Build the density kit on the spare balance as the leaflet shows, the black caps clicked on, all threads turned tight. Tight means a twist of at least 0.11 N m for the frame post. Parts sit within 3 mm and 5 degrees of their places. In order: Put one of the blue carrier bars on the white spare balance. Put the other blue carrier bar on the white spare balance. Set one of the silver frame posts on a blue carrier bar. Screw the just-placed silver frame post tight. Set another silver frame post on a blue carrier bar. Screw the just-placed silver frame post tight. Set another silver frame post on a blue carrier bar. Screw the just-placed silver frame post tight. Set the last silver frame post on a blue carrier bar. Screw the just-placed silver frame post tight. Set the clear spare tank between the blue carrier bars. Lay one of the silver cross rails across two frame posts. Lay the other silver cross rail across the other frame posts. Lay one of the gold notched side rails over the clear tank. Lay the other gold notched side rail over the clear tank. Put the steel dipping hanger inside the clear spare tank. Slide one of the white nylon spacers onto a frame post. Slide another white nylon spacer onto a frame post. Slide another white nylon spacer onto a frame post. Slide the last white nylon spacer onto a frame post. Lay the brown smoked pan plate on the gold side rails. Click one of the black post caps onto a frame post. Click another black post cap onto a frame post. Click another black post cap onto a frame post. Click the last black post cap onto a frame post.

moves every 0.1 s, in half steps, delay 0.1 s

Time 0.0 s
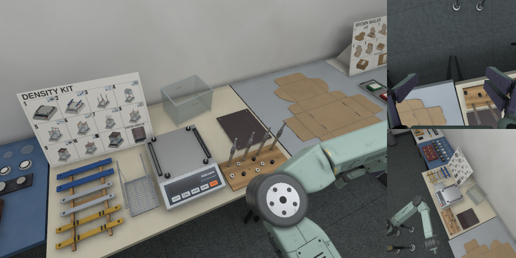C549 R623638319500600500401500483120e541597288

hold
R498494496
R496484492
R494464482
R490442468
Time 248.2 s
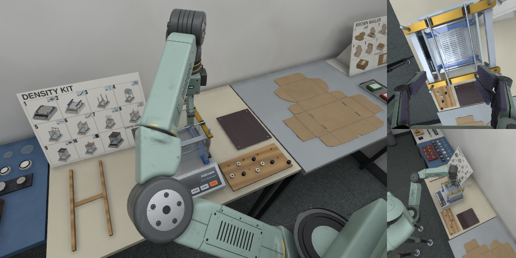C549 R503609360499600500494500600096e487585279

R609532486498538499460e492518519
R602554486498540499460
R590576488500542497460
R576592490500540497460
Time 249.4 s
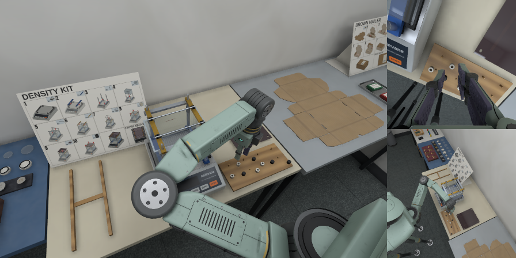C549 R547661354500600500567500575026e480610295

R503516500
R500504500
hold
hold
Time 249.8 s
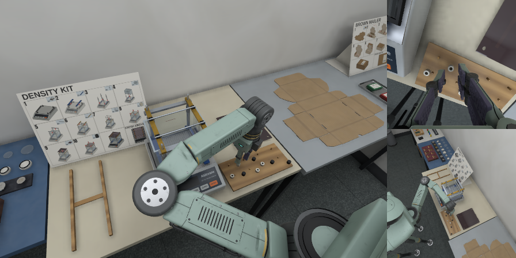C549 R548664354500600500567500574026e480611295

R500508500
R498518499
R498530499
R498536499501500498500
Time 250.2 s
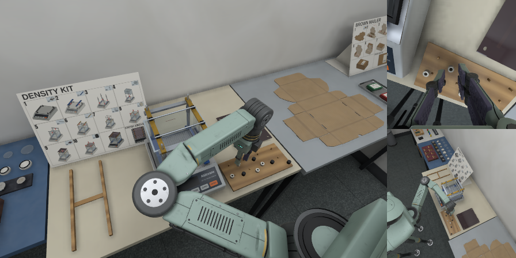C549 R547667354500600500567500574026e480613295

R500530497
R500522500
R500510500
hold
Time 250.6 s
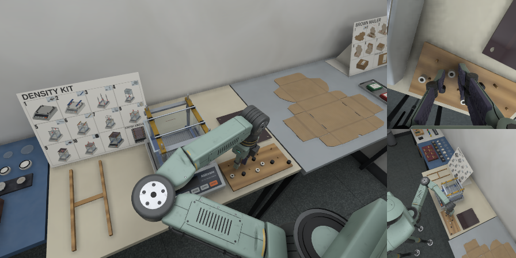C549 R547673353501600500567499574026e479616294

hold
R500500500500500500474
hold
hold
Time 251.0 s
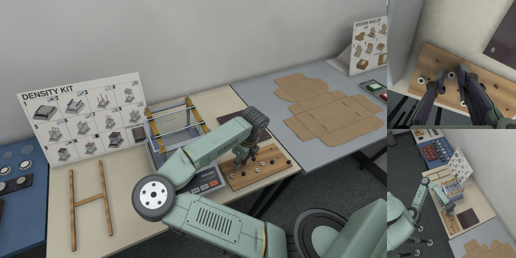C549 R547673353500600500567499574021e479616294

hold
hold
hold
hold
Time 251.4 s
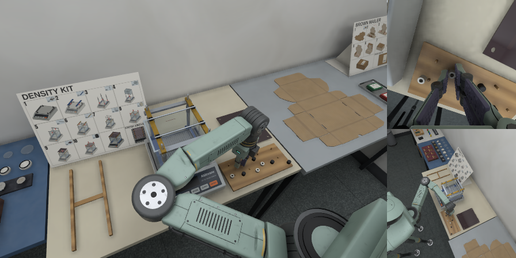C549 R547673353501600500567499574012e479616294

hold
hold
hold
R500486500
R497468500
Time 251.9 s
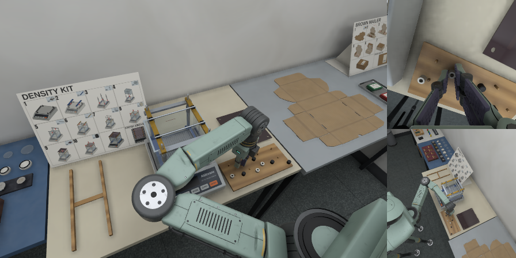C549 R548673353501600500567499574012e479615294

R493440502e503480497
R490418502
R482398503
R475386505
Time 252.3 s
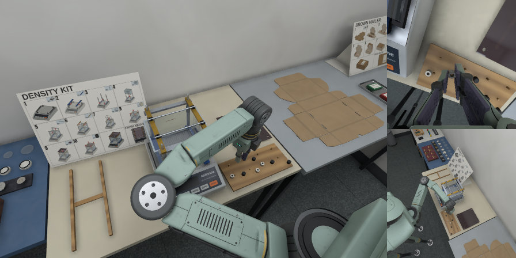C549 R546658354501600501567499574012e480608292

R474380507
R474380507e515450497
R469380506499500502500e517454501
R462384508
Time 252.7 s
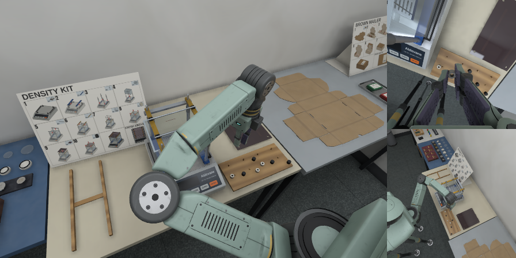C549 R540632355501600501567499574012e483597291

R443396513e519452487
R422416519e519448474
R403438524e511466478
R390462526e502490488
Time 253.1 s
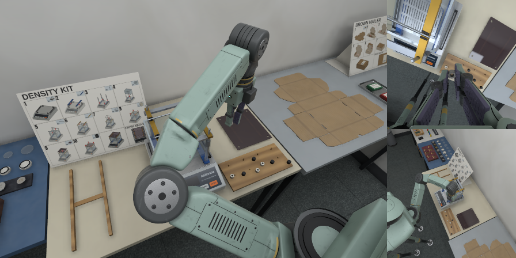C549 R529612358501600500567499574012e486589288

R383486529e499500492
R378498529e501498493
R376502528e501496498
R379502528e504494508
